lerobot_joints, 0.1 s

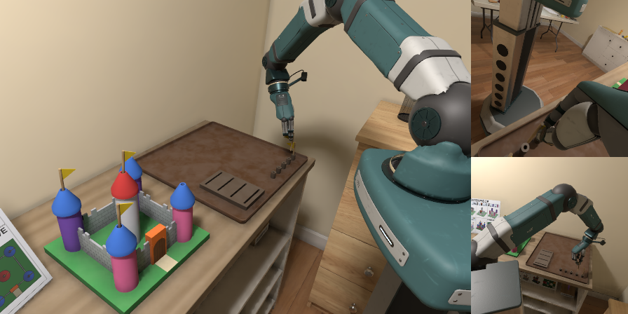R joints 70 60 72 84 -150, 198 -462 111, -30 -6 -95, 6 99 -8, 0, tips 15 41 125, 17 55 126, 7 44 70. Torso joints 741. Base. Camera 402 454 557, -4 -86 -51, -100 -1 9
{"j1.pos": 69.8, "j2.pos": 59.7, "j3.pos": 72.2, "j4.pos": 84.0, "j5.pos": -149.8, "grip.pos": 0, "thumb_x.pos": 15.4, "thumb_y.pos": 41.3, "thumb_z.pos": 124.5, "index_x.pos": 16.6, "index_y.pos": 54.6, "index_z.pos": 125.7, "middle_x.pos": 6.7, "middle_y.pos": 43.6, "middle_z.pos": 69.8, "t1.pos": 741.0, "forward.pos": 0.0, "left.pos": 0.0, "turn_left.pos": 0.0}

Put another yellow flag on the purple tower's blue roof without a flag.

{"j1.pos": 69.8, "j2.pos": 59.8, "j3.pos": 72.1, "j4.pos": 84.2, "j5.pos": -149.7, "grip.pos": 0, "thumb_x.pos": 16.1, "thumb_y.pos": 45.3, "thumb_z.pos": 123.4, "index_x.pos": 16.9, "index_y.pos": 51.1, "index_z.pos": 124.3, "middle_x.pos": 6.7, "middle_y.pos": 43.6, "middle_z.pos": 70.3, "t1.pos": 741.1, "forward.pos": 0.0, "left.pos": 0.0, "turn_left.pos": 0.0}
